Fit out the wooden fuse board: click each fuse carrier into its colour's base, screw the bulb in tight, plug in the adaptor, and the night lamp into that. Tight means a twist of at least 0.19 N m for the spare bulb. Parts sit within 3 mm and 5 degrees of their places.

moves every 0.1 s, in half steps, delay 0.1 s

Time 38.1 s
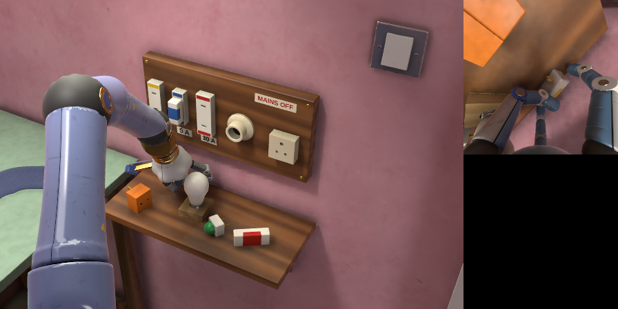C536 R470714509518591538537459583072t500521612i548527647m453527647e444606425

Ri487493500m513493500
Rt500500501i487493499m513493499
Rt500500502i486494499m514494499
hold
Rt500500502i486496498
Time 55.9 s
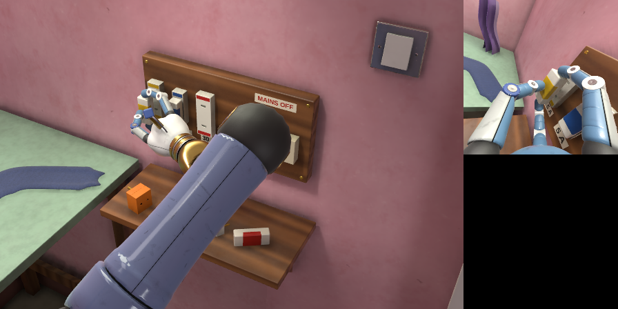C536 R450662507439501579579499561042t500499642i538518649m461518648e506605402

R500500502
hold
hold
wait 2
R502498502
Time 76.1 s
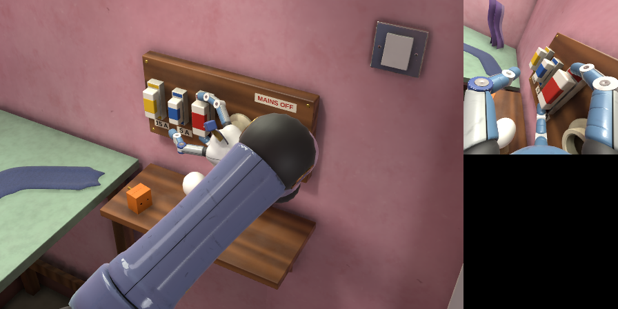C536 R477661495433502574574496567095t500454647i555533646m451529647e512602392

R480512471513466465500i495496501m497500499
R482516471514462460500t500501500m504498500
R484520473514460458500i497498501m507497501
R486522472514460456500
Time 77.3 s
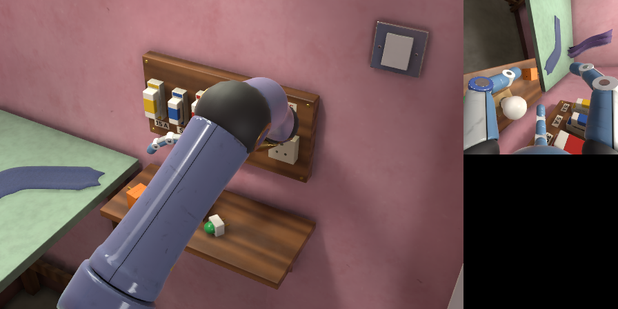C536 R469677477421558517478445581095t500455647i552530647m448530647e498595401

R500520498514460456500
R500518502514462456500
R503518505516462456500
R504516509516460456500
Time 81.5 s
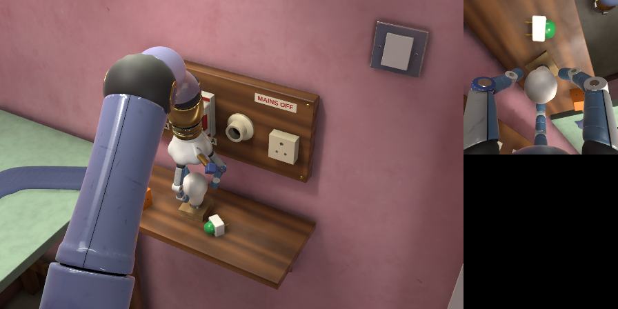C536 R480697491506599509400506500065t500460647i535520647m464521647e469593415

Rt500506500i495497500m504497500
Rt500506500i495497500m504497500
Rt500506500i495497500m504497500
Rt500506500i495497500m505498500
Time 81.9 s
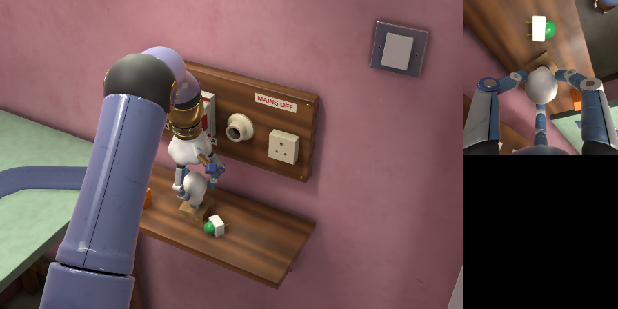C536 R480697491506599509400506500053t500467647i530517647m469518647e469593415

Rt500503499i497498499m503499499
Rt500507497i490494496m509495497
Rt500512495i484490493m515491494
R502498500t500514495i482489493m517490494
R502492500
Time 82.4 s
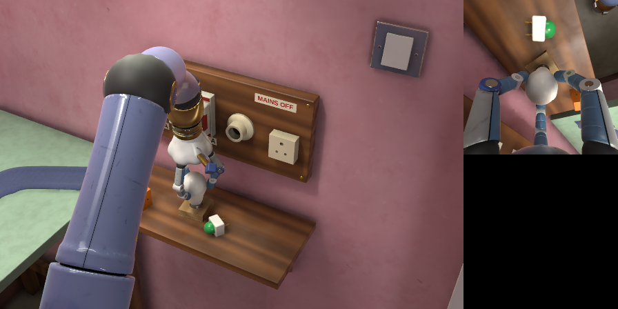C536 R480697491506599509400506500049t500469646i528517647m470517646e469594415

R502480500
R500468500
R500464500
R500468498
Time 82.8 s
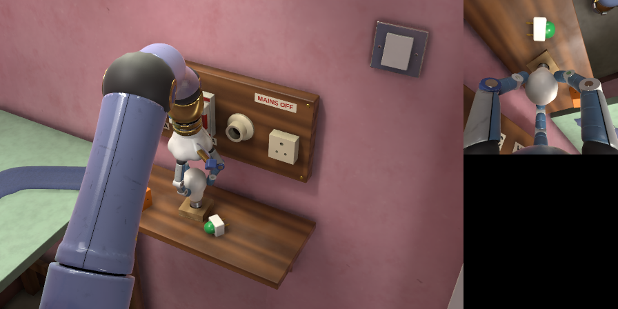C536 R480693491506599509400506500049t500470646i528516647m471517646e468592414

R502476500
R502482500
R500490500
hold
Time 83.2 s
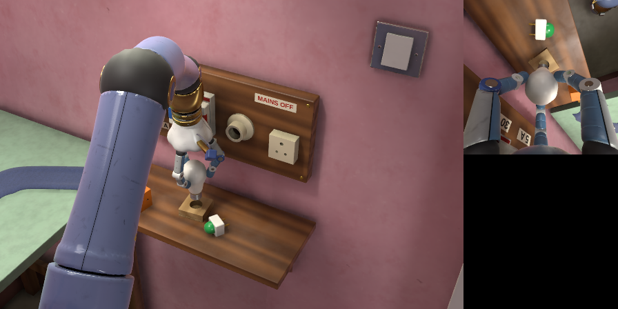C536 R480688491505599509400505500049t500470646i528516647m471517646e468590413

hold
hold
R502486498506498501500
R501472494512494500500
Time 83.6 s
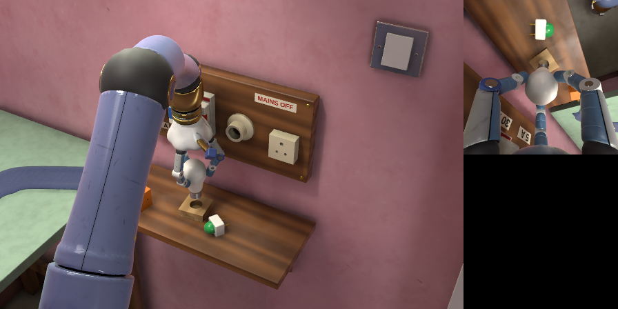C536 R480688491505599509400505499049t500470646i528516647m471517646e468590412

R501466484522490498500
R504470479530488496500
R505472476537484492500
R507474474543484489500
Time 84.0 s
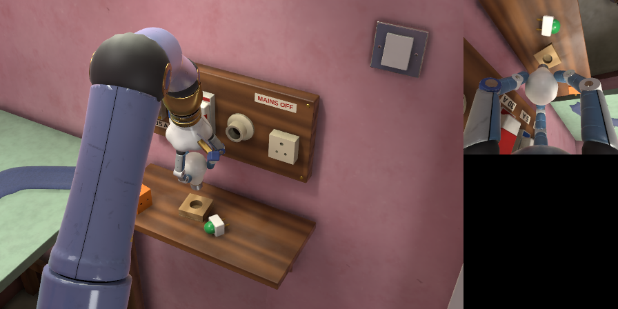C536 R481681489507596528401509493049t500470646i528516646m471517646e468581403

R507476472544484487500
R506476470544486485500
R507478472542488483500
R505480473539490480500
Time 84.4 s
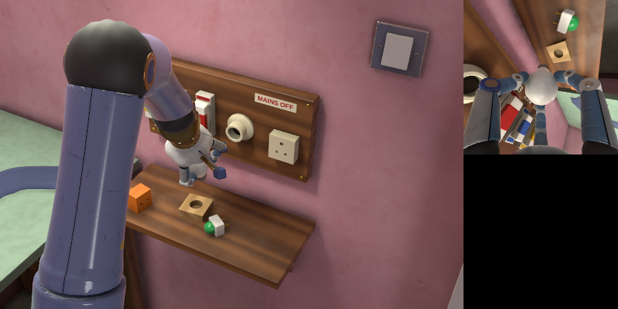C536 R482676484511581557403523487049t500470646i528516646m471517646e466571389

R507480472538492478500e440486484
R509480474540494474500e452494494
R513482475537496470500
R513484475536498466500
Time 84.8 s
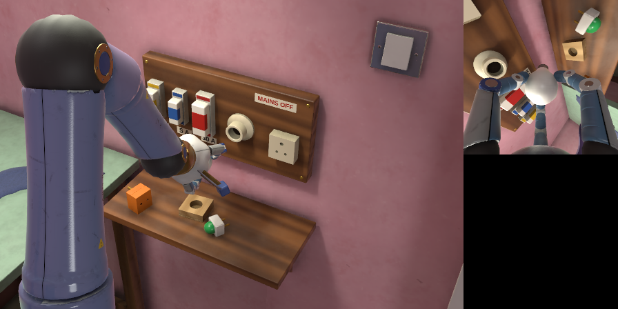C536 R484670478519559578410542490049t500470646i528516647m471517646e455567385

R512486477535500462500
R512486479532500459500
R513488485530502455500
R514490487529504453500
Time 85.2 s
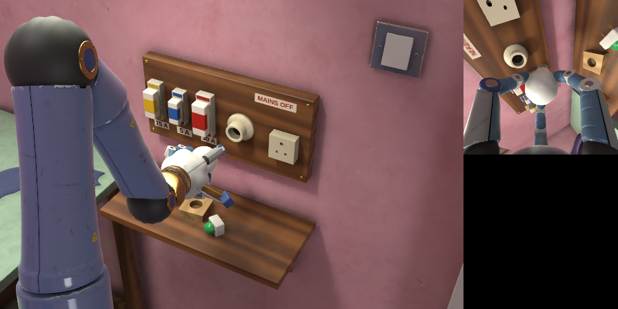C536 R486666474530533590425566501049t500470646i528516647m471517646e450570390

R513494493528504456500
R514496497524504458500
R513496502519506465500
R511498506517506472500
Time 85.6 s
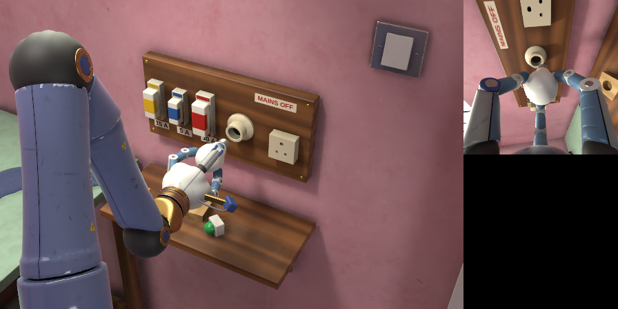C536 R489663472539506592448584516049t500470646i528516647m471516646e444581405

R510500510512506481500
R509502513508504490500
R506502509505502495500
R505500505
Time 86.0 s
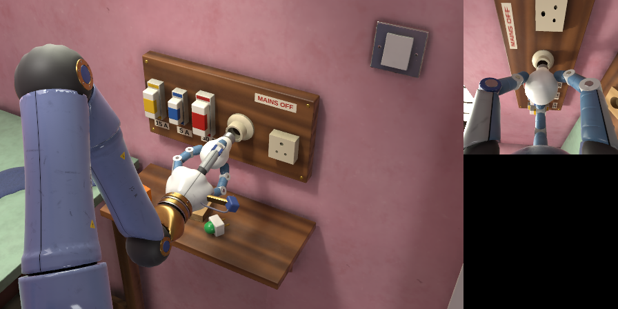C536 R491663474541494591459588524049t500470646i528516647m471516646e441589413

hold
hold
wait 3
R500500502502502500500
R501500504
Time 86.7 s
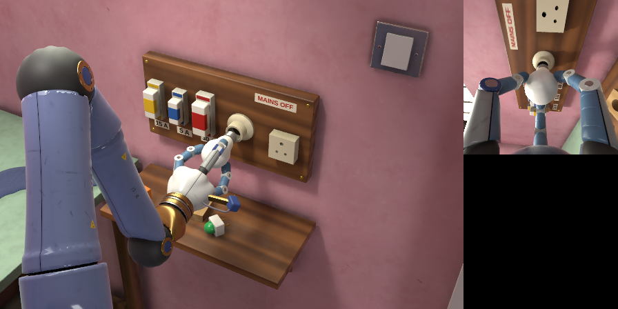C536 R492663474542493591460588525049t500470646i528516647m471516646e441590414

R504500507500502500500
R506498509
R506498511
R506498511
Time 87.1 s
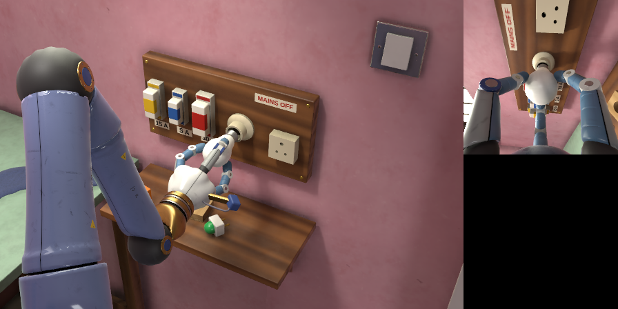C536 R492663475543493590460588526049t500470646i528516647m471516646e441590414

R506500507
R503500505
R501500506
hold
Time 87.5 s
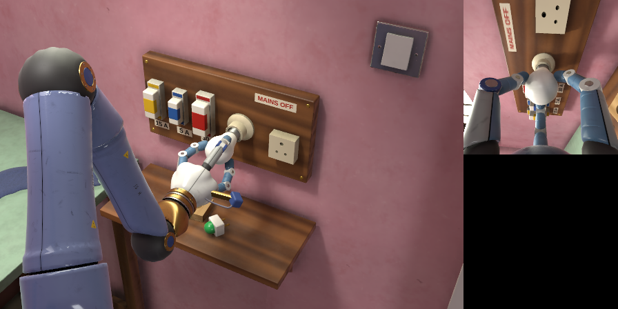C536 R493663477543493590460588526049t500470646i528516646m470517646e442591414

R502500502
hold
hold
R502500502513500522500t500512496i484490494m517493495
R502500502525500544500
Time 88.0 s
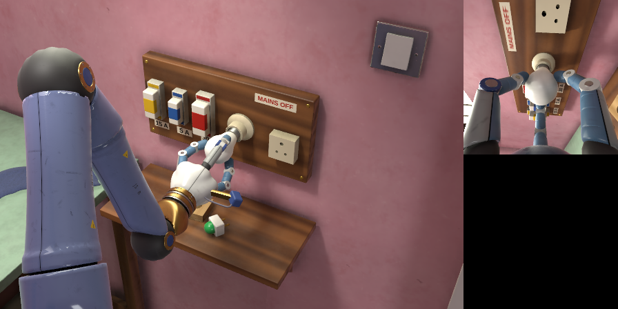C536 R493663477543493590459587527049t500470646i528516646m470516646e442591414

R502502502535500562500i484491494m515493495
R503502504542500575500t500511496
R503502504545498581500i485492494
R503502504545498581500
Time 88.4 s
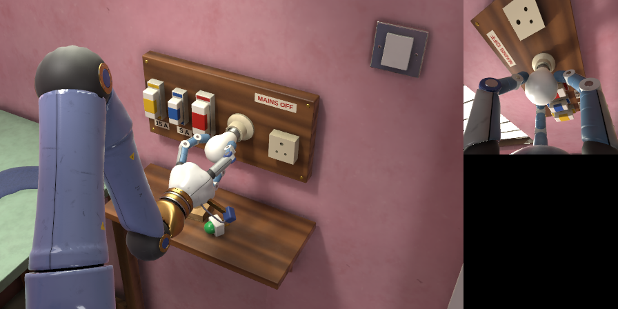C536 R494663477547491588430557543049t500470646i528516646m471517646e447590415

R501500504545498581500e544496497
R501500504545500581500
R501500504545500581500
R500500502547498580500
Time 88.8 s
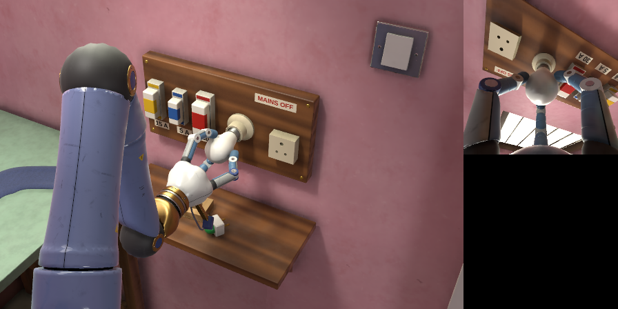C536 R494664477553491584416485551049t500470646i529516646m471517646e455589414

R502500502547498582500
R501498504545500583500
R500498502545500581500
R500498502547498580500t500510497i484493495m513492495e543492483
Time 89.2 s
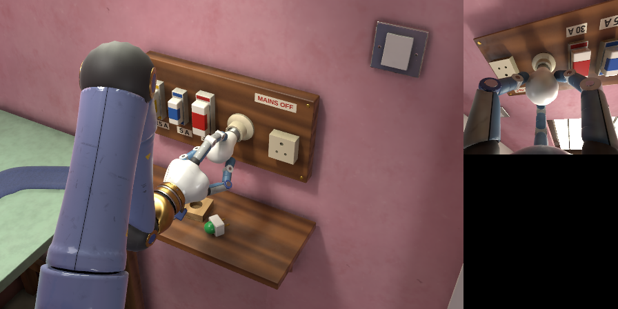C536 R494665477556495582437433539049t500470646i529516646m472517646e462587412

R503498504547498580500
R502496502545500581500
R502496502545500581500
R502496502547500580500
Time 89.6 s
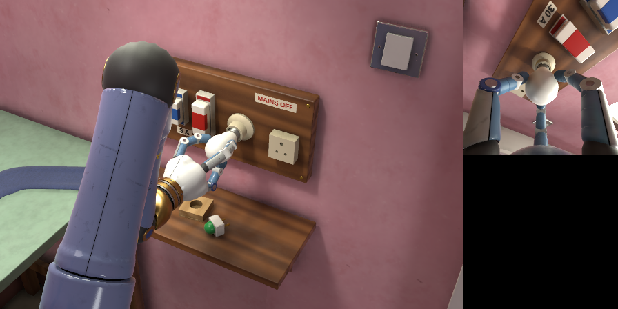C536 R493666478557502582494400506049t500469646i529516646m472517646e470586408

R502496502547500580500
R502496502547500580500e549500478
R504496501547498580500
R504498501547498580500
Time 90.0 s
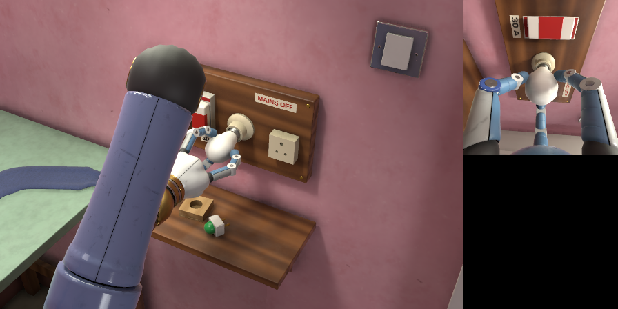C536 R492665478555507584550417474049t500469646i529516646m471516646e479585404

R504498501545500581500
R504498501545500583500
R504498501545500583500
R504498501547500580500e563526479
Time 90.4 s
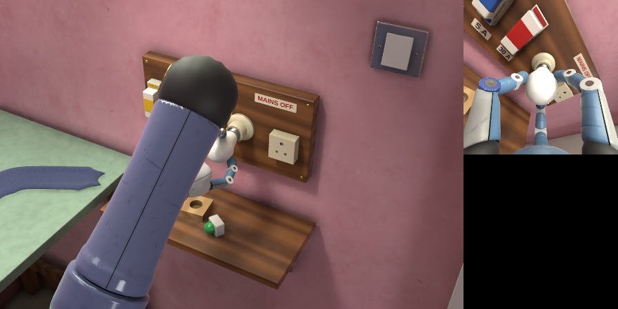C536 R492665479549509587584470455049t500469646i529516646m471516646e489586399

R506498501547500580500
R506498501547500580500
R504500501545500581500
R504500501545500581500
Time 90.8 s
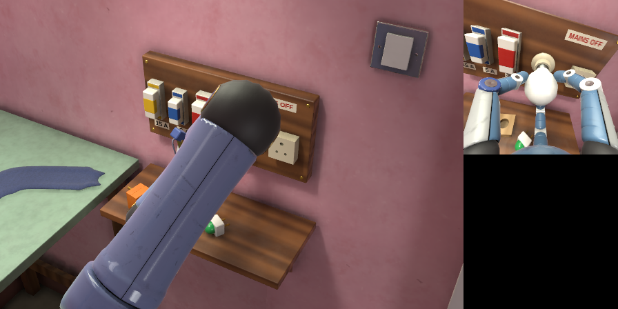C536 R492664479544507589583536456049t500469646i528516646m471516646e501592395

R504500501547498582500
R506500501547498582500
R506502501547500580500
R504502501547500580500
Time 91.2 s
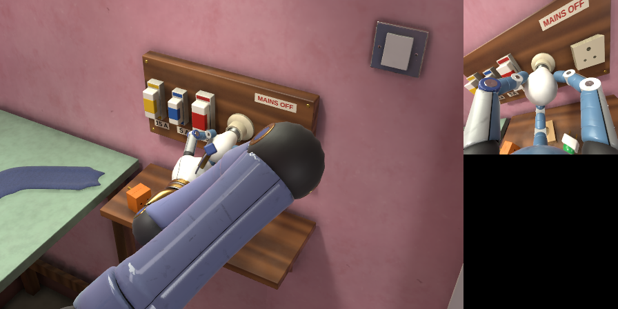C536 R492663479541502591546586477049t500469646i528516646m470516646e515604390

R504502501547500580500
R504502501545498579500
R504502501541498569500
R502502502532500557500
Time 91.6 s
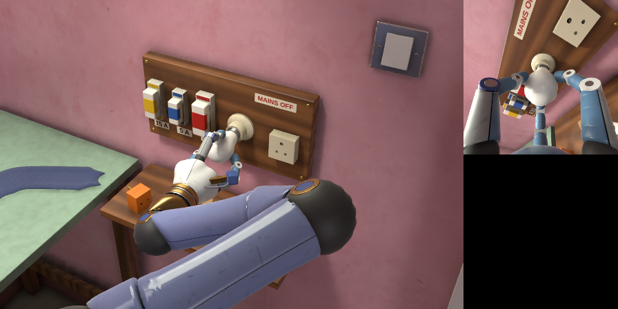C536 R493663479541496591491599508049t500469646i528516646m470516646e526623385

R502500502519500533500
hold
hold
R502500502502500502500t500508498i489494497m511495497
